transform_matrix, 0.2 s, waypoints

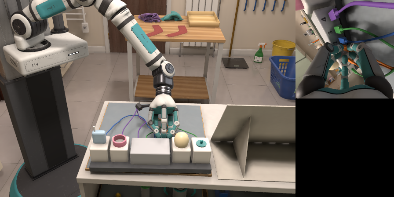R 755 143 921, 58 -54 -61, 51 82 -25, 21, tips 0 -18 147, 20 -5 148, 13 16 147, -10 14 146, -17 -6 147. Base. Camera 1299 -415 1560, -63 56 -53, 67 75 0
matrix: -0.632 0.515 0.579 0.755 0.170 0.821 -0.545 0.143 -0.756 -0.246 -0.607 0.921; gripper: 0.021; thumb: 0.000 -0.018 0.147; index: 0.020 -0.005 0.148; middle: 0.013 0.016 0.147; ring: -0.010 0.014 0.146; little: -0.017 -0.006 0.147
base: 0.000 0.000 0.000

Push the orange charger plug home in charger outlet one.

matrix: -0.627 0.518 0.582 0.758 0.167 0.819 -0.549 0.140 -0.761 -0.247 -0.600 0.922; gripper: 0.019; index: 0.015 -0.006 0.146; middle: 0.009 0.014 0.147; ring: -0.011 0.015 0.146; little: -0.018 -0.006 0.147
